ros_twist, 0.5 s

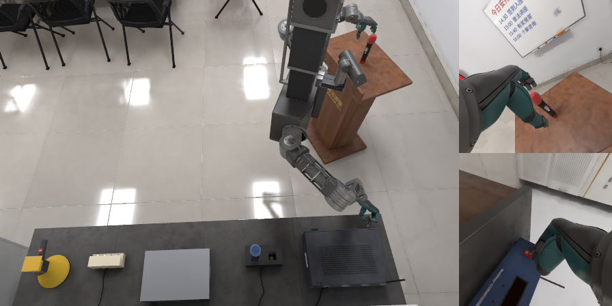R 542 -353 72, 17 -90 -40, 95 26 -17, 0, tips 21 44 80, 17 48 125, 6 44 74, -10 40 66. L 241 661 437, 15 13 -98, -76 -61 -20, 80, tips 15 1 124, 21 -94 126, 4 -94 125, -12 -95 122. Base. Camera 119 -1042 1716, -23 45 -87, 93 37 -6

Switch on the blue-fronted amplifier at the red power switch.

right_twist: {linear: {x: 0.006, y: -0.016, z: 0.004}, angular: {x: 0.00, y: 0.00, z: 0.00}}
right_gripper: {position: 0.000}
right_thumb: {thumb_x: 0.000, thumb_y: 0.000, thumb_z: 0.000}
right_index: {index_x: 0.000, index_y: 0.000, index_z: 0.000}
right_middle: {middle_x: 0.000, middle_y: 0.000, middle_z: 0.000}
right_ring: {ring_x: 0.000, ring_y: 0.000, ring_z: 0.000}
left_twist: {linear: {x: 0.000, y: 0.000, z: 0.000}, angular: {x: 0.00, y: 0.00, z: 0.00}}
left_gripper: {position: 0.080}
left_thumb: {thumb_x: 0.000, thumb_y: 0.000, thumb_z: 0.000}
left_index: {index_x: 0.000, index_y: 0.000, index_z: 0.000}
left_middle: {middle_x: 0.000, middle_y: 0.000, middle_z: 0.000}
left_ring: {ring_x: 0.000, ring_y: 0.000, ring_z: 0.000}
cmd_vel: {linear: {x: 0.000, y: 0.000}, angular: {z: 0.000}}
